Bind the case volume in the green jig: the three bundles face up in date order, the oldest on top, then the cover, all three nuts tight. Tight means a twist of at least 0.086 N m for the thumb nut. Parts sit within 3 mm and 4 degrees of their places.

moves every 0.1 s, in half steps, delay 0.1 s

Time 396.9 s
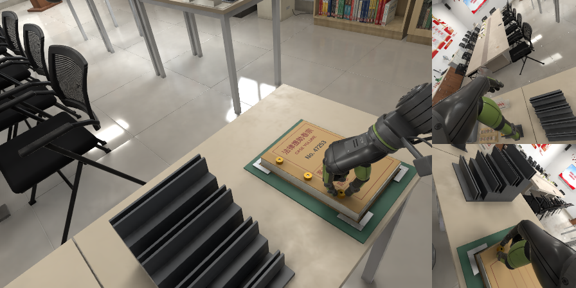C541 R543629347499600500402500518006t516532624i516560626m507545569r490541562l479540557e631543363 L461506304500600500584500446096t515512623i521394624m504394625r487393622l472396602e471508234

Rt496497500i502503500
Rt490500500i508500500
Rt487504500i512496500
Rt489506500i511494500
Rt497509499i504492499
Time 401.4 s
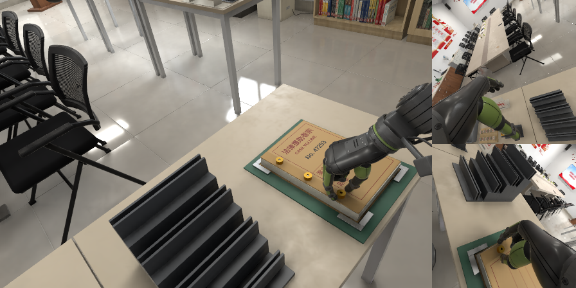C541 R543629347500600500402500518002t502534624i528559626m507545569r490541562l479540557e631543363 L461506304500600500584500446096t515512623i521394624m504394625r487393622l472396602e471508234

Rt512514497i493485495
Rt513509498i494490496
hold
Rt512510497
Rt512511496i496489495
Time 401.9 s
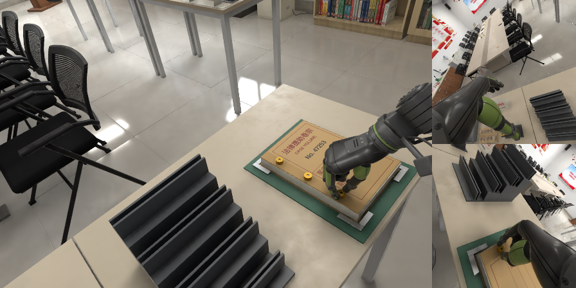C541 R543629347499600500402499518000t507535624i524556626m507545569r490541562l479540557e631543363 L461506304500600500584500446096t515512623i521394624m504394625r487393622l472396602e471508234

Rt512513495
Ri496488494
Rt511515494i496487494
Ri497486494
Rt509516494
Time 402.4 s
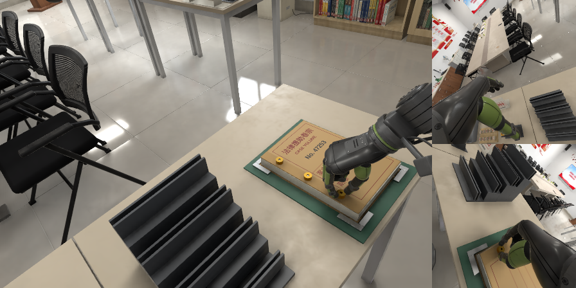C541 R543629347499600500402499518003t512533624i518559625m507545569r490541562l479540557e631543363 L461506304500600500584500446096t515512623i521394624m504394625r487393622l472396602e471508234

Rt503499500i499501500
Rt501496500i499504500
Rt500496500i499505500
Rt497497500i502503500
Rt492500500i508500500
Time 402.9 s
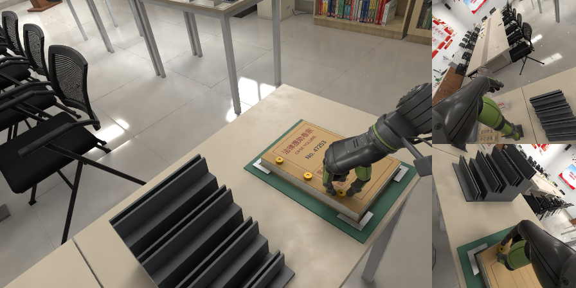C541 R543629347499600500402500518009t516529624i515563625m507545569r490541562l479540557e631543363 L461506304500600500584500446096t515512623i521394624m504394625r487393622l472396602e471508234

Rt488504500i512496500
Rt488506500i511494500
Rt495508499i505493499
Rt504511499i498490498
Rt510514498i493486496
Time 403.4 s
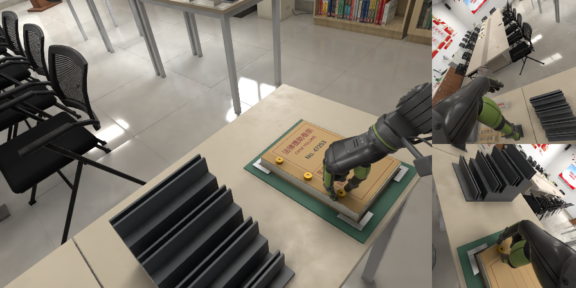C541 R543629347500600500402500518001t503535624i528557625m507545569r490541562l479540557e631543363 L461506304500600500584500446096t515512623i521394624m504394625r487393622l472396602e471508234

Rt513510499
Rt512509498i495490496
Rt512510497
Rt512511496i496489495
Rt512512496
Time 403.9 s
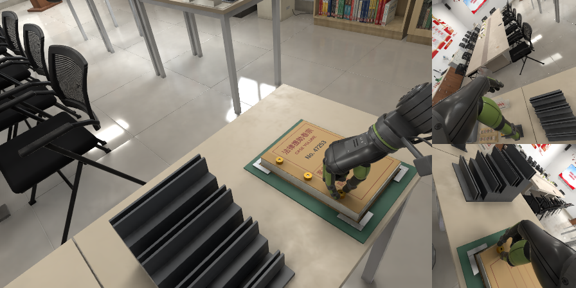C541 R543629347499600500402499518000t507535624i524556626m507545569r490541562l479540557e631543363 L461506304500600500584500446096t515512623i521394624m504394625r487393622l472396602e471508234

Rt512513495i496488494
Rt512514495i496487494
hold
Rt510516494
Rt504500500i498501500
